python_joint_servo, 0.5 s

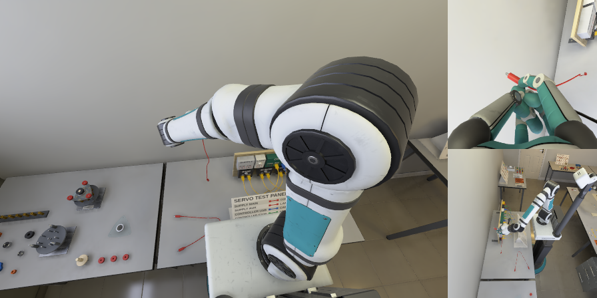R joints -41 6 126 -72 49 -28, 544 189 1355, 72 -32 -61, -22 74 -64, 17, tips 0 32 88, 5 -5 143, -8 -8 126, -6 3 143, 18 4 103. Torso joints 937. Base. Camera 14 178 1874, 59 -9 -80, -14 -99 0
arm.servo_j([-0.724, 0.105, 2.198, -1.256, 0.856, -0.481])
arm.gripper.move(0.017)
arm.move_thumb(0.000, 0.032, 0.088)
arm.move_index(0.005, -0.005, 0.143)
arm.move_middle(-0.008, -0.008, 0.126)
arm.move_ring(-0.006, 0.003, 0.143)
arm.move_little(0.018, 0.004, 0.103)
torso.move(0.937)
base.move(0.000, 0.000, 0.000)

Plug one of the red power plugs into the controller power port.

arm.servo_j([-0.722, 0.100, 2.201, -1.255, 0.855, -0.485])
arm.gripper.move(0.025)
arm.move_thumb(0.000, 0.028, 0.100)
arm.move_index(-0.011, 0.005, 0.129)
arm.move_middle(-0.013, -0.018, 0.111)
arm.move_ring(0.008, -0.010, 0.128)
arm.move_little(0.020, 0.006, 0.093)
